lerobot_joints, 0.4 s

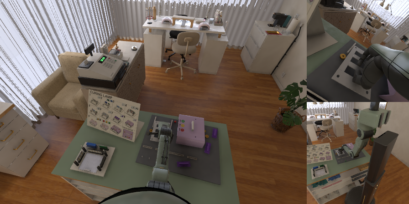R joints 18 18 63 5 -42 1, 687 -159 37, 7 8 -99, 94 -34 4, 5, tips 22 38 128, 24 71 131, 8 54 76, -13 52 67. Torso joints 838. Base. Camera 110 -14 990, 69 -11 -72, -16 -99 0
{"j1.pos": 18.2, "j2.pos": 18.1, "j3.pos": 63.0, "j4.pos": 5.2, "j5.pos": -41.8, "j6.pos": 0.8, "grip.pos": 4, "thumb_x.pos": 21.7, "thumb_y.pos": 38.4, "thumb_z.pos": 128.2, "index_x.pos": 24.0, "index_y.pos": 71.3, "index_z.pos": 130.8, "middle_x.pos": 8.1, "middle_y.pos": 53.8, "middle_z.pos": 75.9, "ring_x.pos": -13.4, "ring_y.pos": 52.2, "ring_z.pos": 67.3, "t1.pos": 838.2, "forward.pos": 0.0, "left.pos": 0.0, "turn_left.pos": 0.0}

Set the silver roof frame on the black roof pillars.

{"j1.pos": 18.1, "j2.pos": 16.3, "j3.pos": 74.9, "j4.pos": 4.7, "j5.pos": -51.8, "j6.pos": 1.4, "grip.pos": 0, "thumb_x.pos": 22.4, "thumb_y.pos": 44.8, "thumb_z.pos": 125.5, "index_x.pos": 25.1, "index_y.pos": 65.0, "index_z.pos": 127.8, "middle_x.pos": 8.0, "middle_y.pos": 53.7, "middle_z.pos": 76.7, "ring_x.pos": -13.4, "ring_y.pos": 52.3, "ring_z.pos": 67.4, "t1.pos": 838.3, "forward.pos": 0.1, "left.pos": 0.0, "turn_left.pos": 0.0}
